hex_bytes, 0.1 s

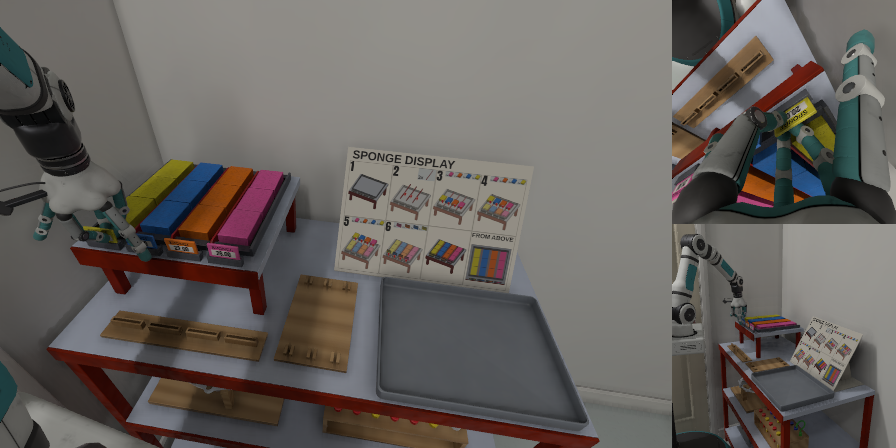R -398 402 453, -6 99 11, 14 -10 98, 2, tips 0 -7 145, 98 -32 142, 6 8 147, -6 8 148, -89 -29 145. Base. Camera 596, 3 62 78, 100 -5 0

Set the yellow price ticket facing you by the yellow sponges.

800800800800800800FAF800800800800800800800800800800800800800800800800800800
